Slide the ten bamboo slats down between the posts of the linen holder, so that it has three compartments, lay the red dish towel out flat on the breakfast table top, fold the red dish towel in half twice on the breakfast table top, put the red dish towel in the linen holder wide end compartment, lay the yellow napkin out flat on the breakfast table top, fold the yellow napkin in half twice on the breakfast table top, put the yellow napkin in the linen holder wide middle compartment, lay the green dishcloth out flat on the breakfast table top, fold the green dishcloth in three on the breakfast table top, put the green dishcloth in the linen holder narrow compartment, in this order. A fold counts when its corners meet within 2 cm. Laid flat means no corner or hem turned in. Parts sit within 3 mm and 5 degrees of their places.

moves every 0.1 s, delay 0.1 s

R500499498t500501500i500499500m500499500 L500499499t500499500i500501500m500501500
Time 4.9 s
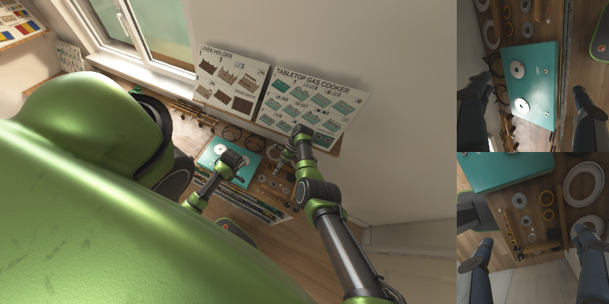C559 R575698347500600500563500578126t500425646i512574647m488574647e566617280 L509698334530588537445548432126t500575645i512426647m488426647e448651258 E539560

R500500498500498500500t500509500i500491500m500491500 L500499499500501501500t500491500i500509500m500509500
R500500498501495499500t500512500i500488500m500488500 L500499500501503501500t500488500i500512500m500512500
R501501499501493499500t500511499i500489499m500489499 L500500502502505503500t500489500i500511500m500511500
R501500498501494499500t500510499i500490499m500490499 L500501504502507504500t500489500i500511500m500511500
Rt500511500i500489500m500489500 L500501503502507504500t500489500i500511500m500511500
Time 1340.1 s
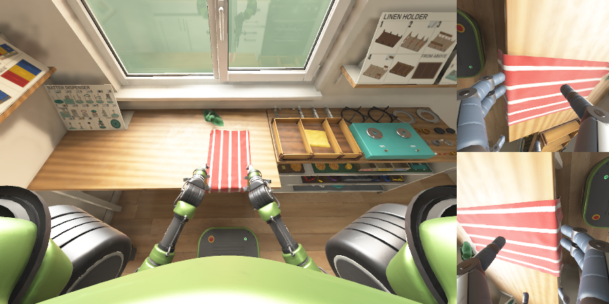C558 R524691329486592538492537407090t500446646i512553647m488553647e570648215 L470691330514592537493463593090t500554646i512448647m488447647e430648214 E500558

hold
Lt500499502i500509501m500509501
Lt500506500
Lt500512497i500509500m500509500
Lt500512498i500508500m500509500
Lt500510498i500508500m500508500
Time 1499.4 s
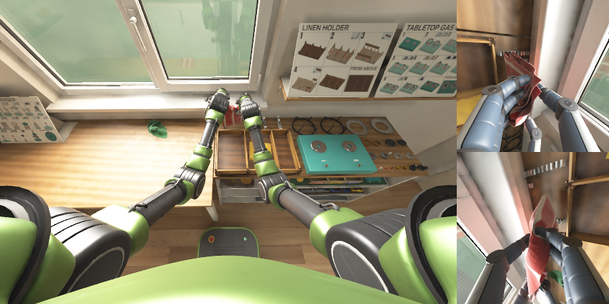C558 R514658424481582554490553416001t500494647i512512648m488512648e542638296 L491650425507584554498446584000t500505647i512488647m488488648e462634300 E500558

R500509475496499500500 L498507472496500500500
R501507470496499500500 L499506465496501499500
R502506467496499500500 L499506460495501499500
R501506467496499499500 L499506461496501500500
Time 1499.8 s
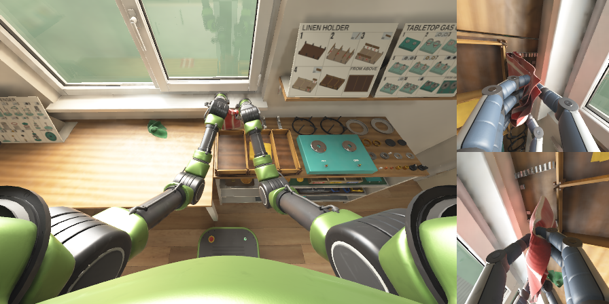C558 R514661418481584551491550414001t500494647i512512648m488512648e542641292 L491653418507586551498449586000t500505647i512488647m488488648e461638295 E500558

R500508468496499499500 L499507463495500500500
R501511470495499499500 L499510466495500500500
R501513473495499499500 L499513468495500500500
R501514474495499499500 L499515469495500500500
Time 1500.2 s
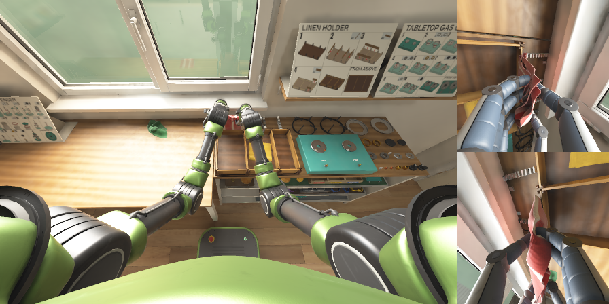C558 R514662410481586548491547412001t500494647i512512648m488512648e543645285 L491655408507588548498452588000t500505647i512488647m488488648e459642288 E500558

R501516473495499499500 L500516469495501500500
R501517473495499500500 L500517469494501500500
R500519473495499500500 L500518470494501500500
R500518476495499500500 L499516473
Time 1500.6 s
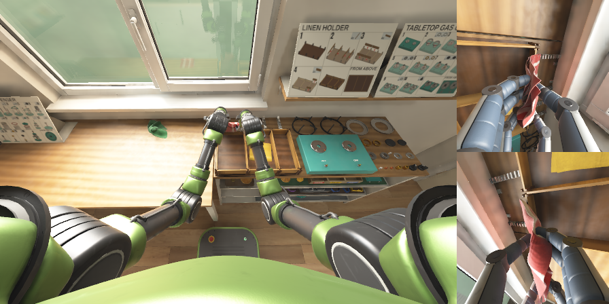C558 R514668401480589542493541409001t500494647i512512648m488512648e545647280 L491661398507590542499458591000t500505647i512488647m488488648e458646281 E500558

R500516480496499499500 L498514478496500500500
R500510487 L498508485
hold
L499501495
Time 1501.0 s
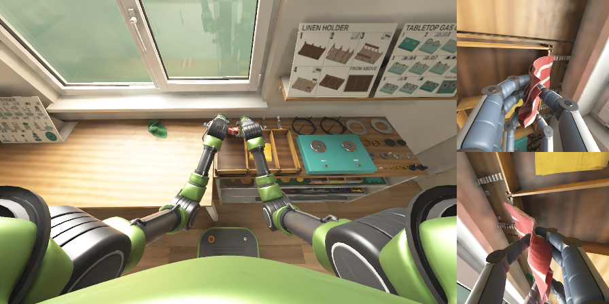C558 R514673395480590538494537408001t500494647i512512648m488512648e546649276 L491666391507592539499461592000t500505647i512488647m488488648e456648277 E500558

hold
L499499498
hold
R501503498 L499501497
R500506497499500500500 L499505495499500500500
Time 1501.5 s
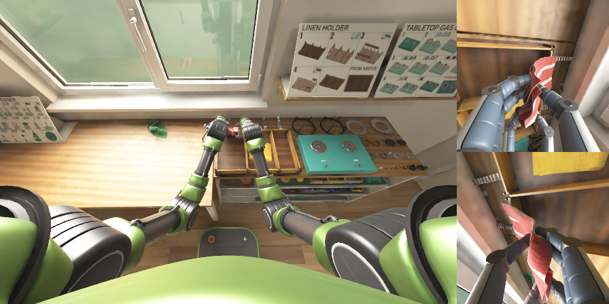C558 R514673394480590538494537407001t500494647i512512648m488512648e546649275 L491667390507592538499462593000t500505647i512488647m488488648e456648276 E500558

R500512496498500500500 L499511492498500500500
R500518494497500500500 L499517489496501500500
R500523492496499499500 L499522486496501500500
R500526490495499499500 L499526484495501500500
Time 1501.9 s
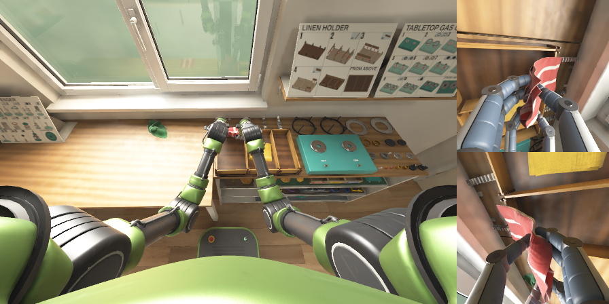C558 R514676393479591536494535407001t500494647i512512648m488512648e546649274 L491670389507593536499463593000t500505647i512488648m488488648e456649275 E500558

R500527488495499499500 L499527483495500500500
R501527486495499499500 L499528483495500500500
R501527485496499500500 L499529482495500500500
R501527485496499500500 L499530480495501500500
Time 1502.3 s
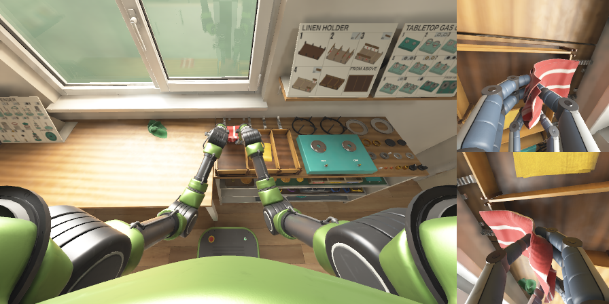C558 R514685389480593530495530405001t500494647i512512648m488512648e546650273 L491679384507595531499469595000t500505647i512488648m488488648e455650272 E500558

R500526485496499500500 L499529480495501500500
R500525485496499499500 L499528479495501500500
R500523484495499499500 L499526480495501500500
R500521484495499499500 L500524481495500500500
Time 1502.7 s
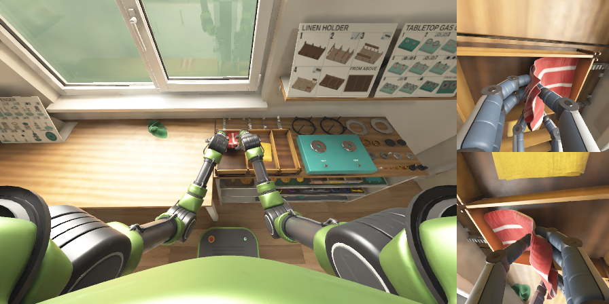C558 R513693385479594526496526403001t500494647i512511648m488513648e547651270 L491689378507596526500474596000t500505647i512488648m488489648e453651268 E500558

R501519484495500500500m500473486 L499523482495500500500
R501518484496500500500 L499521482495500500500
R501516484496499500500 L499518482495501500500
R500513484496499500500 L499516481495501500500
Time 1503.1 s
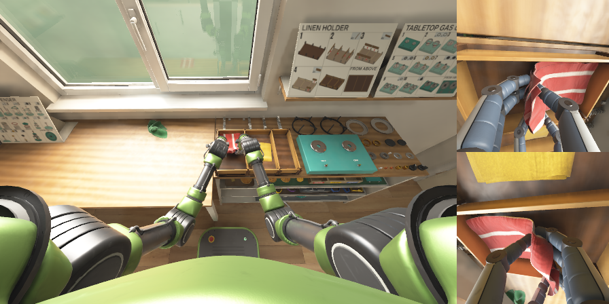C558 R514699381479596521497521402001t500494646i512511648m488513648e547651268 L491695374507597522500478598000t500505647i512488648m488489648e452652265 E500558

R500510485496499500500 L499514481
R500508485 L499513481496500500500
R501507486497500500500 L500512483
R501506487 L500511484497500500500
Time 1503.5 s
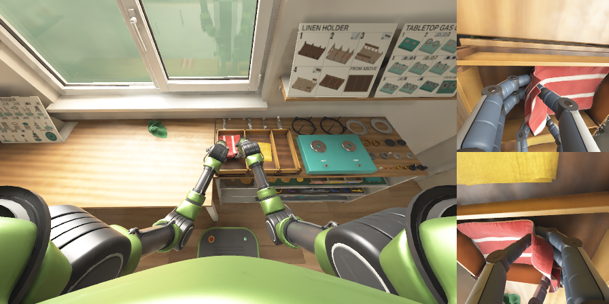C558 R514703376479596517498517401001t500494646i512511648m488513648e548652265 L491700368508598518501482598000t500505646i512487648m488489648e451652262 E500558

R500504488498499500500 L500510485
R500503490 L499508488498501500500
R499501492 L499505491498501500500
R500500495499500499500 L499503494
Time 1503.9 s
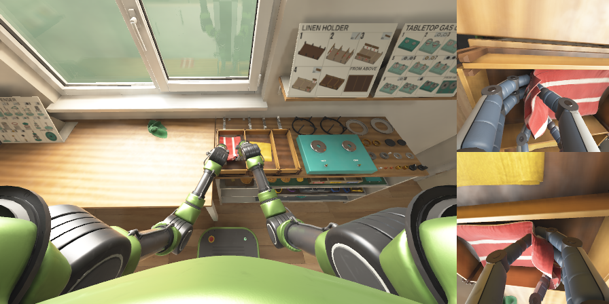C558 R514705372479597515499515401001t500494646i512511648m488513648e549653263 L491703364508598516501484599000t500505646i512487648m488489648e450653260 E500558

hold
hold
hold
hold
R501498497496499499500t500531479m500473486 L501500497495500501500t500469479m500528486
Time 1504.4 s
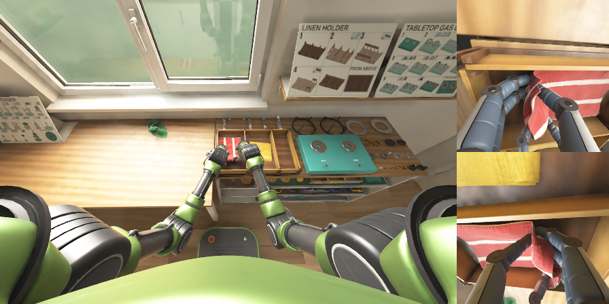C558 R514705371480597514499514401001t500494646i512511648m488513648e549653263 L491704363508599515501485599000t500505646i512487648m488489648e450653259 E500558

R501496494492498499500t500515490i500487493m500487493 L503501497489501501500t500481487i500518491m500518490
R501495493487498498500t500481501i500518500m500516500 L503500496483501501500t500505496i500499497m500499496
R501495493485497499500t500457500i500536500m500533500 L502499496478501501500t500522499i500486499m500485498
R500495493483497499500t500455501i500538501m500535501 L501497496476502501500t500524501i500483500m500482500
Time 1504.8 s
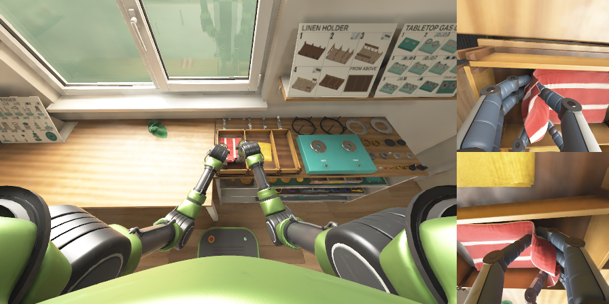C558 R514704370481598505500505400014t500487646i512517647m488519647e548652265 L492704363507600503502497600003t500508644i512487646m488488646e452652263 E500558

R500495492484497500500t500467498i500529498m500528498 L500496496476502500500t500520501
Rt500485498i500514498m500514498 L500496497482502500500t500508500i500494500m500493500
R500497496494499500500 Lm500498500
R500498497497499500500 Lt500499500
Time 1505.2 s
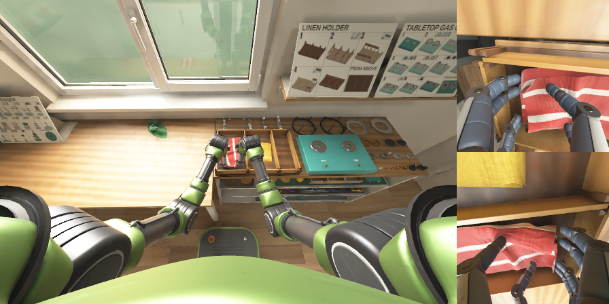C558 R514703367481598489503490401088t500446646i512552647m488552647e547650271 L492703361506598480503520598041t500530645i512472647m488472646e455649274 E500558

hold
Rt500501500
Rt500501500 L499499499
hold
hold
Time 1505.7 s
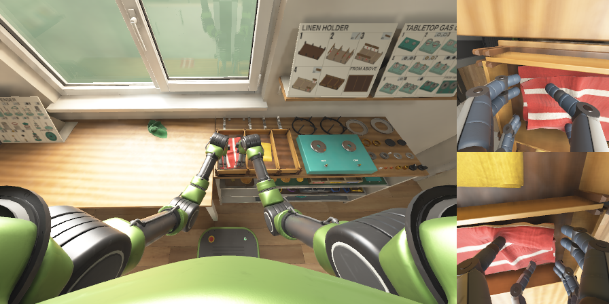C558 R514703367481597487504488401089t500446645i512553647m488553647e547650272 L492703361506597478504522597040t500529645i512472647m488472647e456648276 E500558

R499497499 L500497499
R499493499 L500494499
R500486499 L500487499
R501480499 L500481500
R502476499 L501477501501499500500
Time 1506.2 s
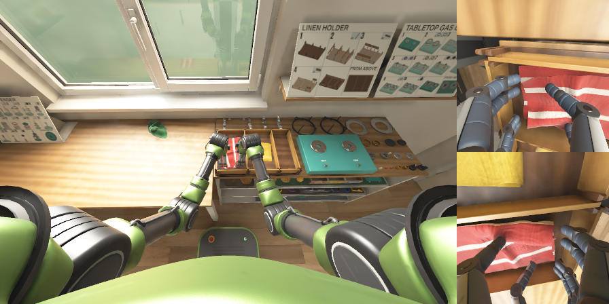C558 R514701367481597487504488401089t500446645i512553647m488553647e547650272 L492702361506597478504522597040t500529645i512472647m488472647e456648276 E500558

R503476499501501499500 L501475502503499499500
R505477498 L503476504505498499500
R507478497501502498500 L504477507506498499500
R508482495 L505480508506499499500
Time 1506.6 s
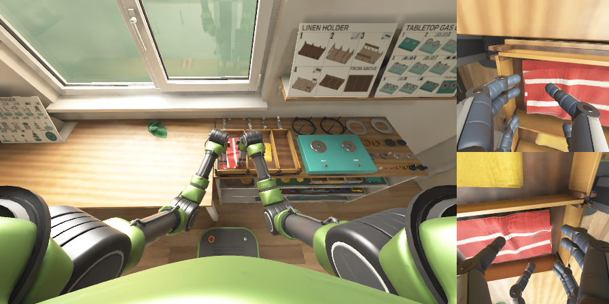C558 R515694367482598488503489401089t500446645i512553647m488553647e547650272 L492694362507598480503520598040t500529645i512472647m488472647e456648276 E500558

R507486496 L505484508505499499500
R505491497 L504490505
hold
hold
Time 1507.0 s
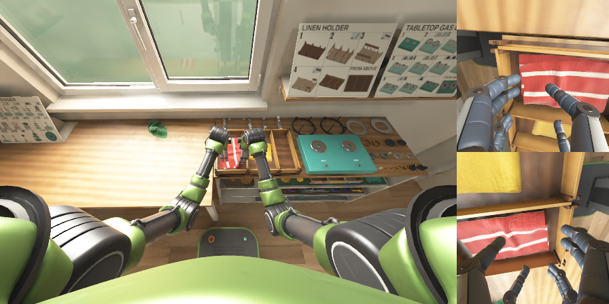C558 R517690366483598489502489401089t500446645i512553647m488553647e547650272 L494690364508599485502514599040t500529645i512472647m488472647e456648276 E500558

R500499499
R500499499501500500500
hold
hold
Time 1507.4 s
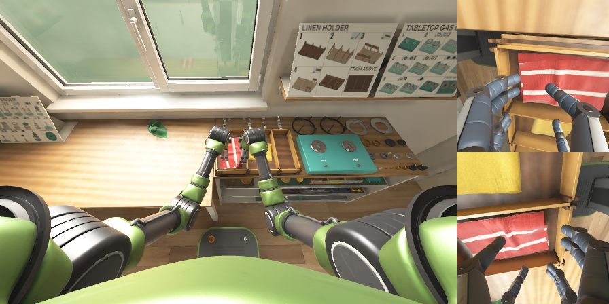C558 R517689366483598489502489401089t500446645i512553647m488553647e547650272 L494689365509599486502514599040t500529645i512472647m488472647e456648276 E500558

hold
hold
R500500494497501499500
R500501488494501498500
R500502480489501497500
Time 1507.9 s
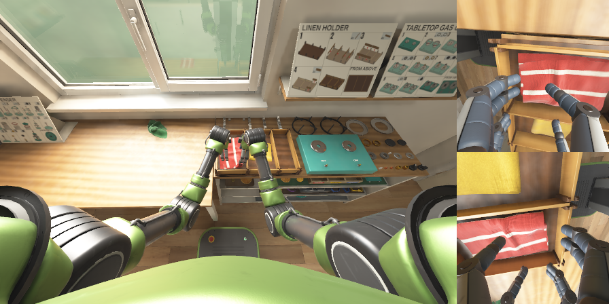C558 R518689365483598488501488401089t500446645i512553647m488553647e547650271 L494689365509599486502514599040t500529645i512472647m488472647e456648276 E500558

R500503476485502496500
R500505476482502496500
R500506479481502495500
R500507484482501496500
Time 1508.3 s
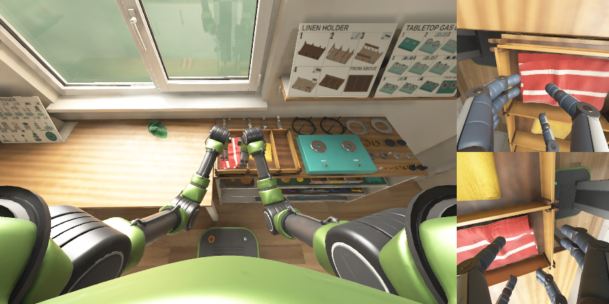C558 R518690358486595474499473404089t500446645i512553647m488553647e546650273 L494689365508599486502514599040t500529645i512472647m488472647e456648276 E500558

R500509489484500497500
R500511493485500499500
R500513495486499500500
R500512497490499501500
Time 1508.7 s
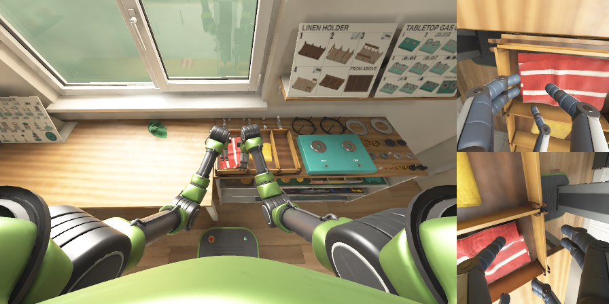C558 R518693354489590457497456410089t500446645i512553647m488553647e545648278 L494689365509599486502514599040t500529645i512472647m488472647e457648276 E500558

R500512498494499501500
R500511499
R499512498499500500500
R499509498
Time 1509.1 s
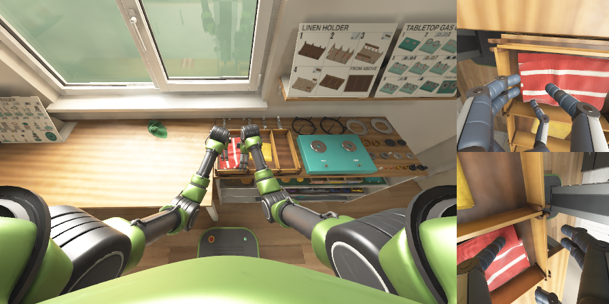C558 R518697353489586450499450414089t500446645i512553647m488553647e545646282 L494689364509599486502514599040t500529645i512472647m488472647e456648276 E500558

R499507498
R500503497
R499501497
R498500496
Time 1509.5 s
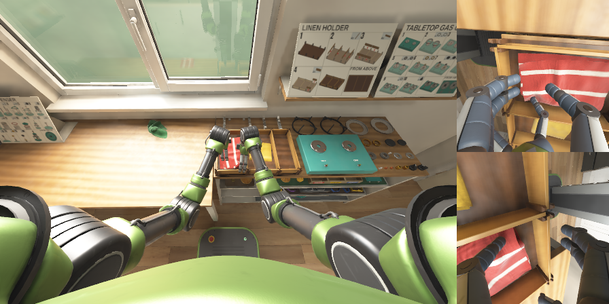C558 R518700353489586450498449414089t500446645i512553647m488553647e544646282 L494689364509599486502514599040t500529645i512472647m488472647e456648276 E500558

R497500495
R496500494
R495500494
R494500493
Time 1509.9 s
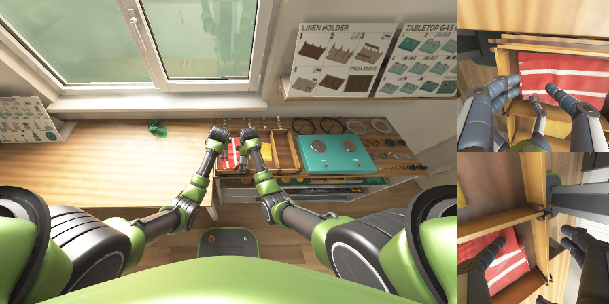C558 R517700352489586450498450414090t500446645i512553647m488553647e544647281 L494689365509599486502514599040t500529645i512472647m488472647e456648276 E500558

R494499493
R495499493
R496499494
hold
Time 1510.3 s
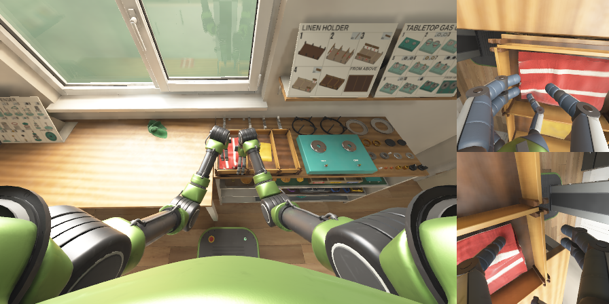C558 R515700350489586450498450414090t500446645i512553647m488553647e544647279 L494689365509599486502514599040t500529645i512472647m488472647e456648276 E500558

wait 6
R500499498
hold
hold
hold
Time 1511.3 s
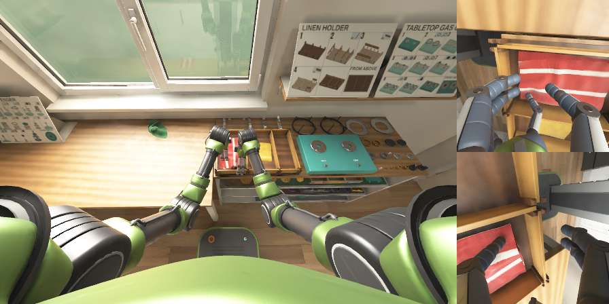C558 R515700349489586450498450414090t500446645i512553647m488553647e544648278 L494689365509599486502514599040t500529645i512472647m488472647e456648276 E500558

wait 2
R500497499 L500500495498500500500t500502500i500498500m500498500
R500493499 L501501491496500500500t500511500i500490500m500490500
R500489500 L501503485492500500500t500519500i500482500m500482500
R501485500 L501504481489499500500t500520500i500480500m500481500
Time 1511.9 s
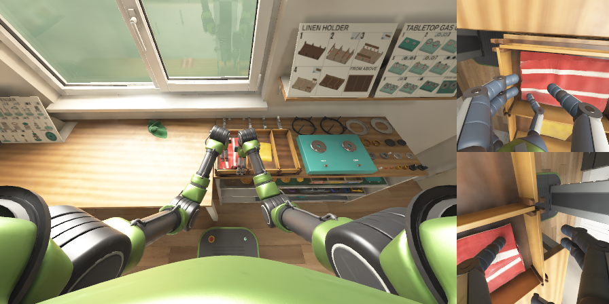C558 R515699349489586450498450414090t500446645i512553647m488553647e544648278 L494689363508598484502516599052t500535645i512466647m488466647e456648276 E500558

R502484502504500501500 L501505478487499500500t500513500
R504483503507500502500 L501506478486500500500
R507483507511500502500 L501507478487500500500
R510482513514501503500 L501507479487500500500
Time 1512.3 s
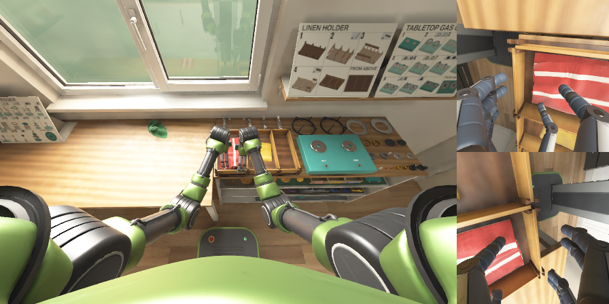C558 R515694350488588454499453412089t500446645i512553647m488553647e545648278 L495691356509595471501529596084t500551646i512450647m488451647e457648277 E500558

R513483518516501503500 L501507480487500501500m500499500
R515485520516501503500 L501507482487500501500
R513488518516500503500 L502507486488500501500
R512491513514500503500 L502507490489500500500
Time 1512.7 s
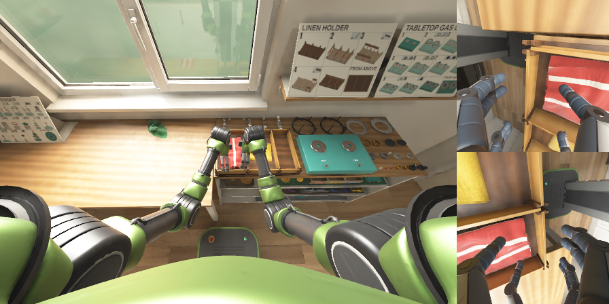C558 R519689356485594469499469405089t500446645i512553647m488553647e547649274 L495693350508590458501543591085t500552646i512449647m488450647e457647278 E500558

R508495508512500502500 L501508493
R506496506509501501500 L501509495496500500500
R504498503507501500500 L500511496
R503499502505501500500 L500511498
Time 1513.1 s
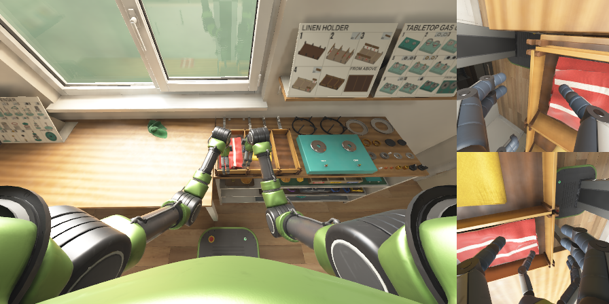C558 R522688360482597481500481402089t500446645i512553647m488553647e548651271 L495696348508586450501550587085t500552646i512449647m488450647e458646280 E500558

R502499501504501500500 L499510498
R501499501503500500500 L499508499
R500500500502500500500
L500502499
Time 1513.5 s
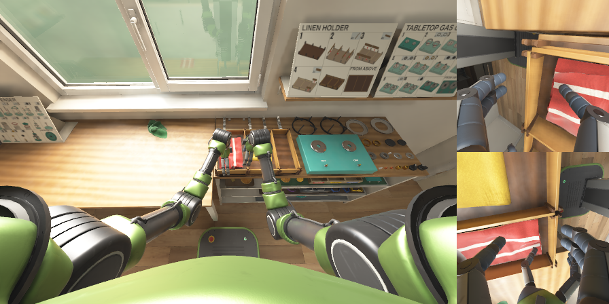C558 R523687360482597485499485401089t500446645i512553647m488553647e549651269 L495699348508586450501550587085t500552646i512449647m488450647e458646280 E500558

hold
hold
R500499499
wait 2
L500500499
L500502499
L500503499
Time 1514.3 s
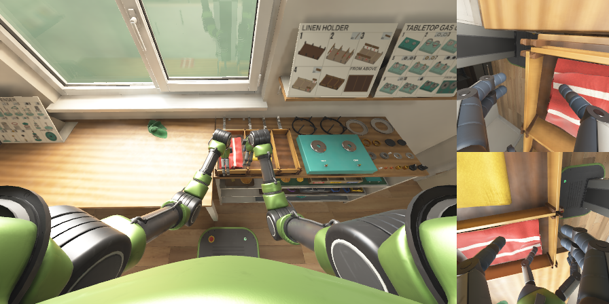C558 R523688360482597486499486401089t500446645i512553647m488553647e549651268 L495700348508586450501550587085t500552646i512449647m488450647e458646280 E500558

L499503499
L499502499
L498501499
L497500499
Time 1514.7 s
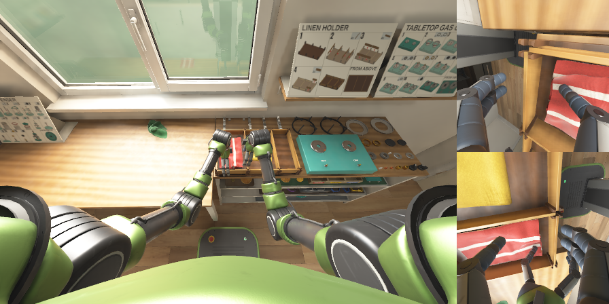C558 R523688360482597486499486401089t500446645i512553647m488553647e549651268 L495701348508586450501550587085t500551646i512449647m488450647e458646280 E500558

L496500499
L495500499
L494500499
L492500499
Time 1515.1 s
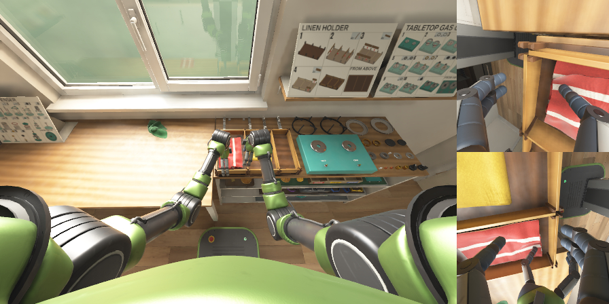C558 R523688361482597486499486401089t500446645i512553647m488553647e549651268 L494701348508587451501550587085t500551646i512449647m488450647e458646280 E500558

L492500499
L492500499t500501500
hold
L497500499
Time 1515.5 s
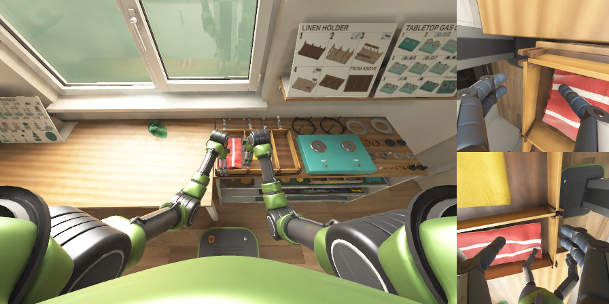C558 R523688361482597486499486401089t500446645i512553647m488553647e549651268 L492701348508587451501550587084t500551646i512449647m488450647e457647279 E500558

hold
hold
R499499497499500501500 L501500499
R499499495497500502500 L502500500
R497499492495499504500 L504499500
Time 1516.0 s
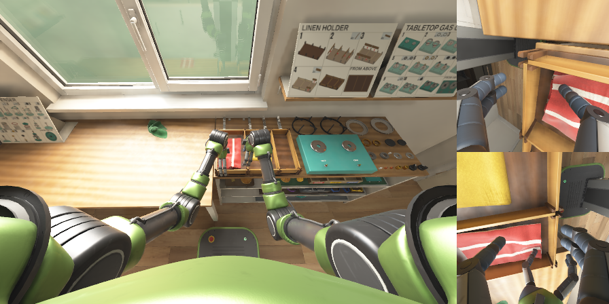C558 R522688360482597485499485401089t500446645i512553647m488553647e549651268 L492701348508587451501550587084t500551646i512449647m488450647e456647279 E500558

R496500489493499506500 L506499500t500502500
R495500488492499507500 L507499500
R495500487492499508500 L507500499
R495499487491499508500 L505500499
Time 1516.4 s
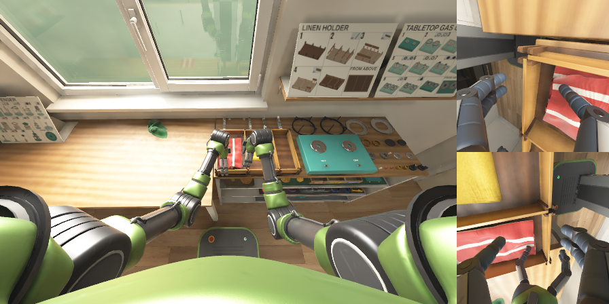C558 R521688357476595478501478402089t500446645i512553647m488553647e549651269 L494701348508587450501550587085t500552646i512449647m488450647e457647280 E500558

R495500488491499508500 L504500498
R495500488491498507500
R494501489491497507500
R494501489490497507500
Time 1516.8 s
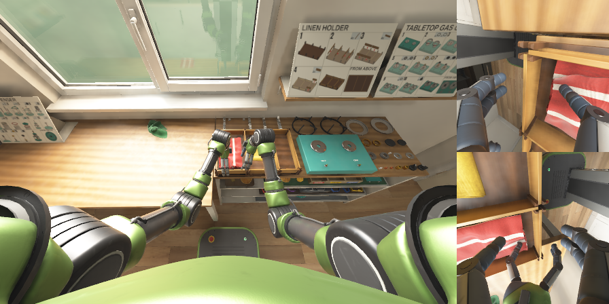C558 R519688353469590469505469405089t500446645i512553647m488553647e550651270 L495701348508587451500550587085t500552646i512449647m488450647e458646280 E500558

R494502490490497508500
R494504490490497508500
R494506491490497508500
R494507492491497507500
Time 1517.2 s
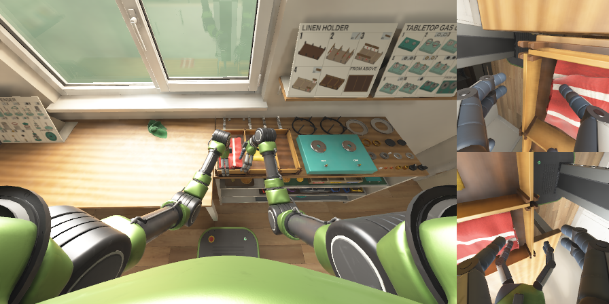C558 R518689350463583458511459409089t500446645i512553647m488553647e550650272 L495701348508587451500550587085t500552646i512449647m488450647e458646280 E500558

R494508493492498506500
R494509494
R494510494497499502500
R495510495 Lt500500499
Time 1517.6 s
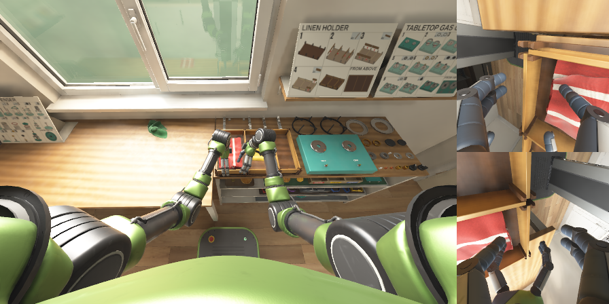C558 R516691348459577451516453413089t500446645i512553647m488553647e550650274 L495701348508587451500550587085t500552646i512449647m488450647e458646280 E500558

R496509496
hold
hold
R499501499 Lt500501501
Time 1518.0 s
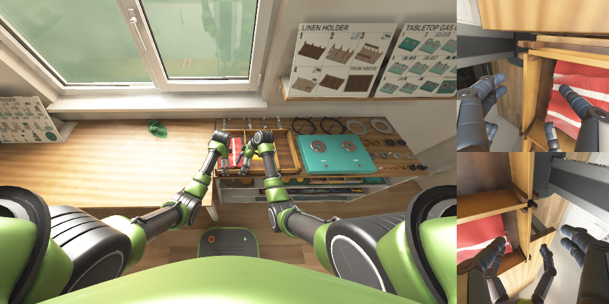C558 R514694347459576450516452414089t500446645i512553647m488553647e550650274 L495701348508587450500550587085t500552645i512449647m488450647e458646280 E500558

hold
L500500499t500500501
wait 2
R500501499
R500503499
R500505499
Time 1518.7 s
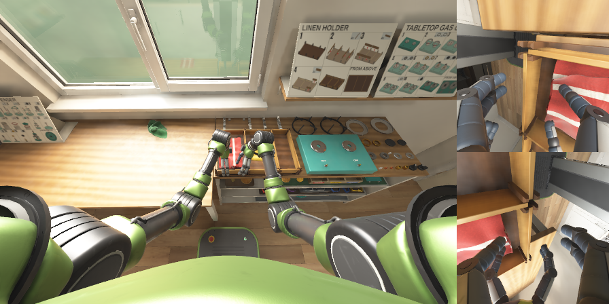C558 R514694347459576450516452414089t500446645i512553647m488553647e550650274 L495701348508587451500550587085t500551646i512449647m488450647e458646280 E500558

R500507500
R500507500
R499506500
hold
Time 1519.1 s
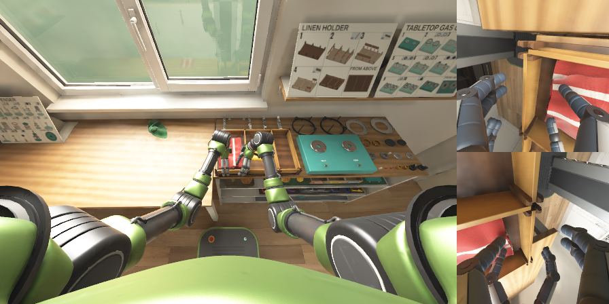C558 R514696347459576450516452414089t500446645i512553647m488553647e550650274 L495701348508587451500549587085t500551646i512449647m488450647e458646280 E500558

R498502499
R496500499
R495499499
R493499499 Lt500501499
